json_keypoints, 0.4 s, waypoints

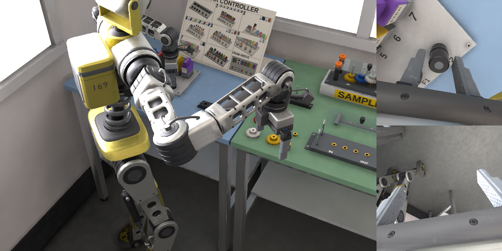R 290 -475 352, 0 0 -100, 0 -100 0, 110. L 282 283 48, 0 0 -100, -35 -94 0, 42. Base. Camera -230 -1254 1232, 26 70 -67, 92 -38 -4
{"right": {"points": [290.3, -475.3, 471.8, 290.3, -410.3, 351.8, 290.3, -540.3, 351.8]}, "left": {"points": [281.9, 283.2, 167.8, 271.5, 254.2, 47.8, 293.1, 312.2, 47.9]}, "base": [0.0, 0.0, 0.000]}

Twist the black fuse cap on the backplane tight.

{"right": {"points": [290.5, -475.8, 471.4, 290.5, -410.9, 351.4, 290.5, -540.9, 351.4]}, "left": {"points": [282.5, 284.0, 168.7, 298.7, 257.5, 48.7, 265.6, 309.9, 48.6]}, "base": [-0.3, 0.0, 0.000]}
